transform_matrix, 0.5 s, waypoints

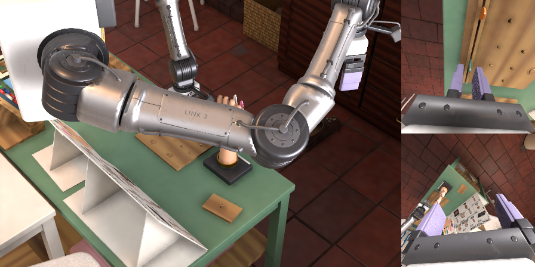R 591 -122 560, 0 0 -100, 0 -100 0, 94. L 296 371 49, 0 0 -100, -83 -56 0, 20. Camera 157 -1083 1350, 9 71 -69, 99 -14 -2
right matrix: 1.000 0.000 0.001 0.591 0.000 -1.000 -0.001 -0.122 0.001 0.001 -1.000 0.560; gripper: 0.094
left matrix: 0.562 -0.827 0.001 0.296 -0.827 -0.562 0.001 0.371 -0.001 -0.001 -1.000 0.049; gripper: 0.020

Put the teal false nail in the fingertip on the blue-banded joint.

right matrix: 1.000 0.000 0.000 0.590 0.000 -1.000 0.000 -0.122 0.000 0.000 -1.000 0.560
left matrix: 0.563 -0.827 0.000 0.295 -0.827 -0.563 0.002 0.372 -0.002 -0.001 -1.000 0.043; gripper: 0.000
